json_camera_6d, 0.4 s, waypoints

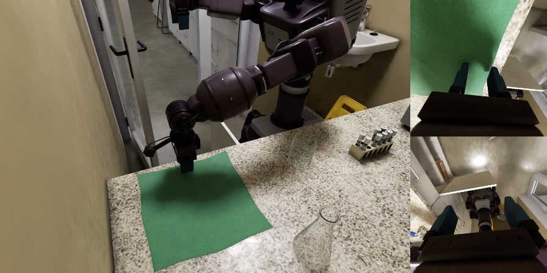R -100 -455 973, 1 78 63, -36 -58 73, 94. L -62 82 750, 2 78 63, -32 -59 74, 40. Camera 1468, -2 -78 -63
{"right": {"position": [-0.100, -0.455, 0.973], "rotation": [-0.934, 0.233, -0.269, -0.356, -0.583, 0.730], "gripper": 0.094}, "left": {"position": [-0.062, 0.082, 0.750], "rotation": [-0.946, 0.214, -0.243, -0.324, -0.588, 0.741], "gripper": 0.040}}

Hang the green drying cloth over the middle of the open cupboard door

{"right": {"position": [-0.100, -0.454, 0.973], "rotation": [-0.935, 0.233, -0.269, -0.356, -0.583, 0.730], "gripper": 0.094}, "left": {"position": [-0.060, 0.099, 0.762], "rotation": [-0.949, 0.216, -0.231, -0.315, -0.589, 0.744], "gripper": 0.040}}
